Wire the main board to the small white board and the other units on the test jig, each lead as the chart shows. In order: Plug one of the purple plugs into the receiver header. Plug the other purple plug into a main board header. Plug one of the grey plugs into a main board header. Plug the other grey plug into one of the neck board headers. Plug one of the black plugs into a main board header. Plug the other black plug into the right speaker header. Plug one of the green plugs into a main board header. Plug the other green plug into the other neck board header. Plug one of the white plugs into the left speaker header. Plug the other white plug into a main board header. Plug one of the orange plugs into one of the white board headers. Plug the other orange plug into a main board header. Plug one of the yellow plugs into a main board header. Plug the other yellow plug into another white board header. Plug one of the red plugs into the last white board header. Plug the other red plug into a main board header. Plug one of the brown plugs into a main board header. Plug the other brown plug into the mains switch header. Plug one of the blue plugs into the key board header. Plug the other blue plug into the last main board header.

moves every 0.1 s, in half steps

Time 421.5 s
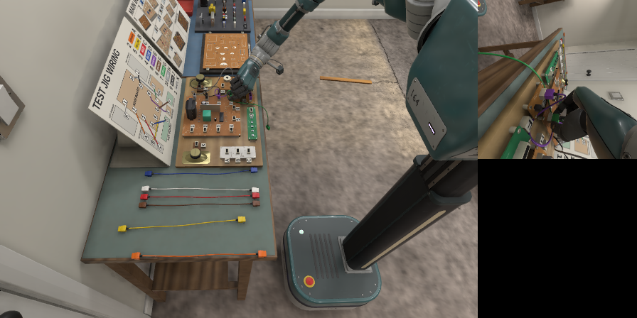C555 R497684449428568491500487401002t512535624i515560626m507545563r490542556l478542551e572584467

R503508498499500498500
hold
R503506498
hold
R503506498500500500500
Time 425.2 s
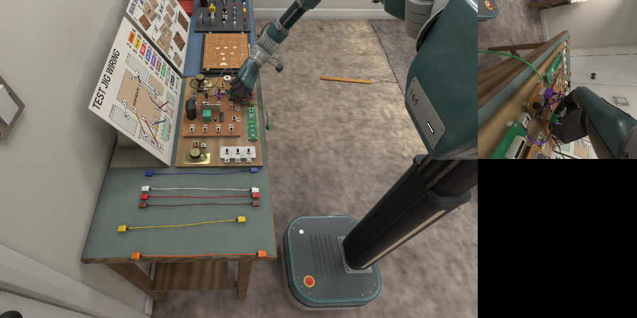C555 R497683449428569493504494400009t515529624i516564626m506543570r490540565l478539556e574582468

R501498497t500498500i499501500m500500502
Rm500500502
Rt500501500m500500502l501500502
Rm500500502
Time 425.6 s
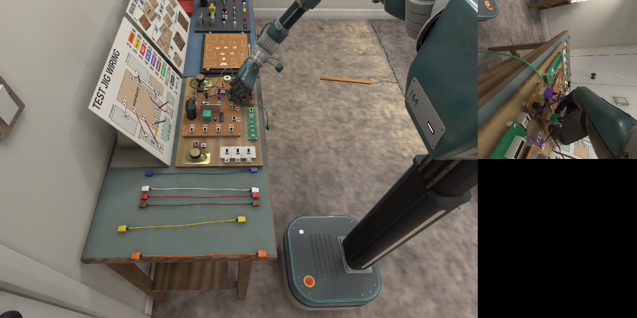C555 R497683449428569493504494400012t515528624i515566626m506543572r490540566l478539558e574582468

Ri500499500
hold
hold
R506492499t500499500i500501500
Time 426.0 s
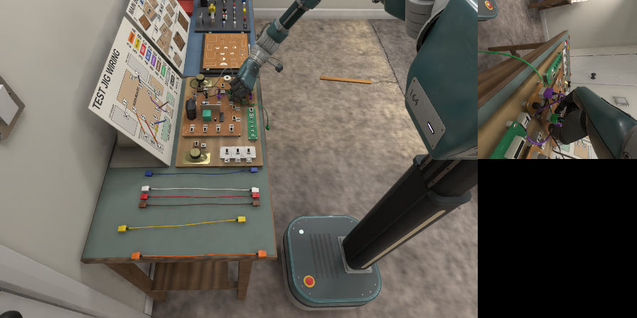C555 R497683449428569493504494400011t515528624i515565626m506543573r490540566l479539559e574582468

R512484500t500498500
R518476499
R522470499t500498500i500502500
R530462499m500500501
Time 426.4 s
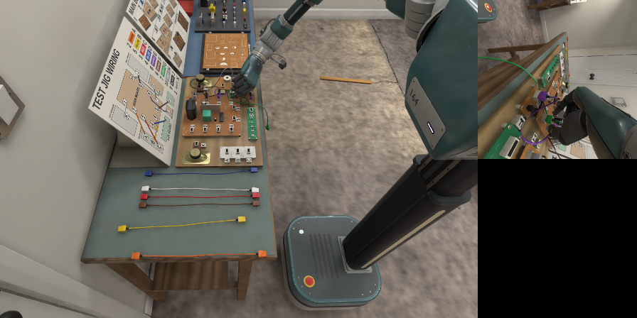C555 R500679449428569493504494400014t515526624i515567626m506543574r490540566l479539559e579579469

R534458499t500499500
R538460499500498500500
R543464498498494501500i500501500
R544468500498490501500t501499500
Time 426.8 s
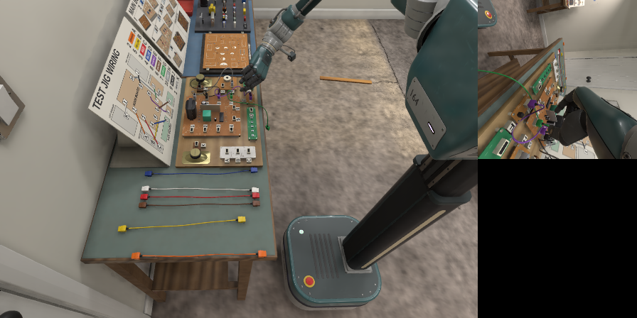C555 R508670450428569492505494400015t515526624i515568626m506543575r490540566l479539559e590574471

R544470500498488501500
R547474501497486499500t500499500
R552480502497484499500
R552484502497480502500
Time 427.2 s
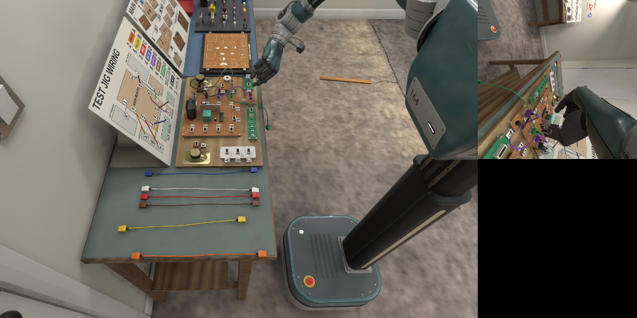C555 R518665450429568483516492402016t515525624i515569626m506543575r490540566l479539559e598570472

R552490502497480502500
R550498506498480501500
R548502507498478501500
R548510507497476502500
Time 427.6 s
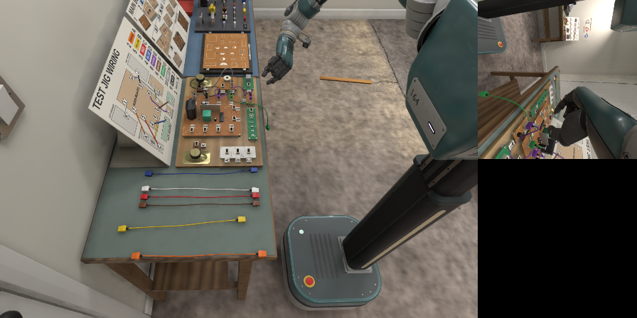C555 R529664451431567471531491405016t515525624i515569626m506543575r490540566l479539559e601569471

R545520506497478502500
R543524507498478501500
R542526508498476501500
R536524507498478501500
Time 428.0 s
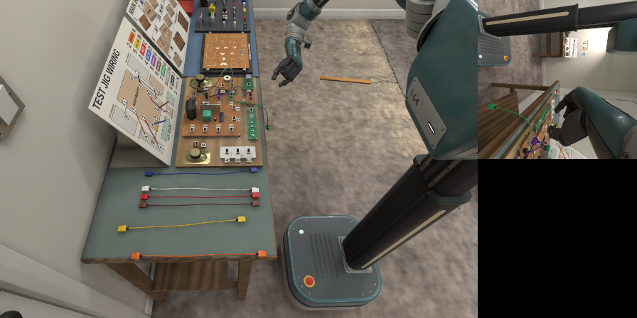C555 R539669453437565458547489413016t515525624i515569626m506543575r490540566l479539559e596571472

R531520505498484501500
R524516502498488501500
R516512500500492500500
R509506499500496500500
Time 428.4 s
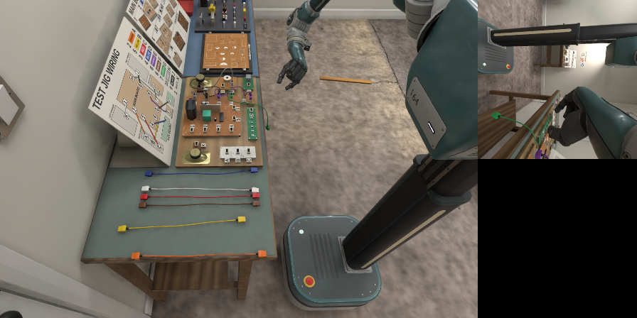C555 R544673453441564451556489418016t515525624i515569626m506543575r490540566l479539559e592574471

hold
hold
hold
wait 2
R501506497e496512500
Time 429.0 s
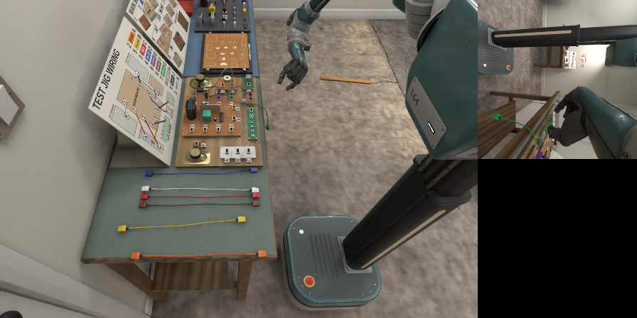C555 R545673453441564451556489418016t515525624i515569626m506543575r490540566l479539559e592574471

R501522497e496526500
R502536499e495540499
R502546499e490550499
R501552497e486554499
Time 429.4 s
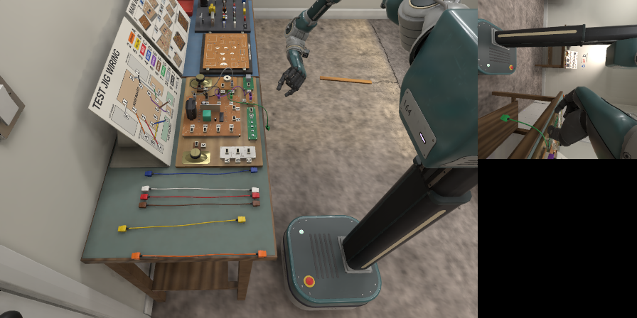C555 R545683454441564450556488418016t515525624i515569626m506543575r490540566l479539559e591581471

R501548497e490550499
R502542499e495546499
R502540499e497544499
R502542496e496546500
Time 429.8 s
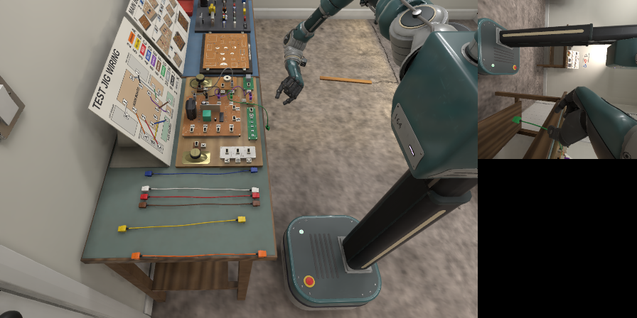C555 R545693454441564451556489418016t515525624i515569626m506543575r490540566l479539559e590592471

R502540496e497544499
R501530497e504538500
R502514499e507526500
R502502499
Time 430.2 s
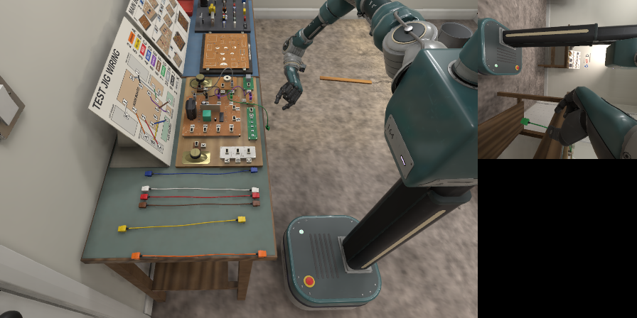C555 R545698454441564451556489418016t515525624i515569626m506543575r490540566l479539559e592599471

hold
hold
hold
hold
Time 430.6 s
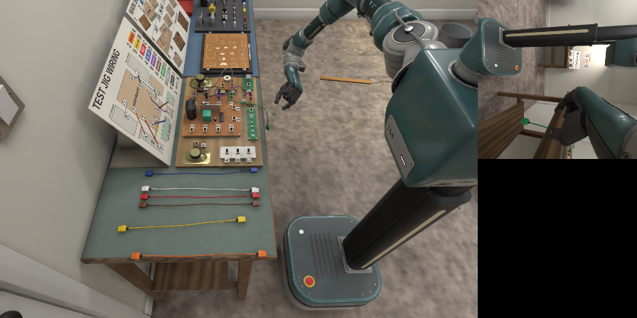C555 R545698454441564451556489418016t515525624i515569626m506543575r490540566l479539559e592599471

R501502497
R501508497502498499500
R501510497
R498510497500498500500
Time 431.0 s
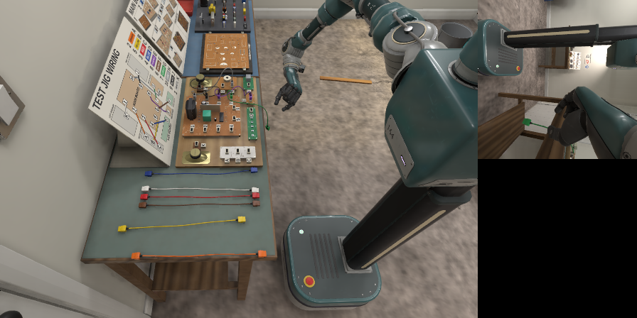C555 R545700453442564450557489419016t515525624i515569626m506543575r490540566l479539559e590600471

R499510498500498500500
R501510497503498501500
R501510497503498501500
R500510496502498499500
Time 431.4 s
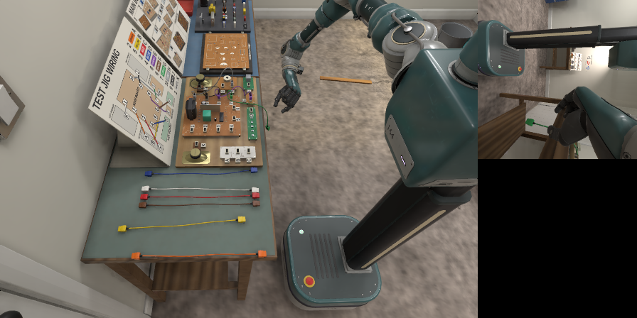C555 R544702453442565450558490419016t515525624i515569626m506543575r490540566l479539559e588601471

R500510496502498499500
R499510498
R499510498500498500500
R499508498500496500500
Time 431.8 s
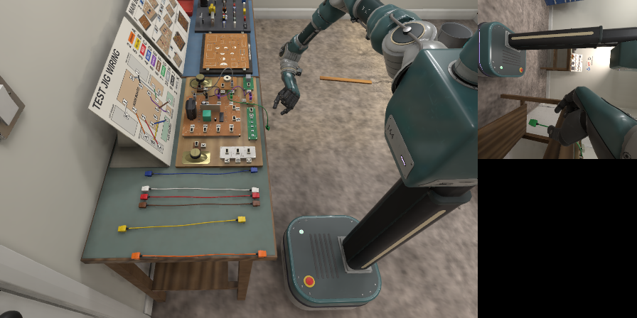C555 R544705453444565449560490420016t515525624i515569626m506543575r490540566l479539559e586603471

R500508496
R500510496503498501500
R501510497
R499510498502498499500
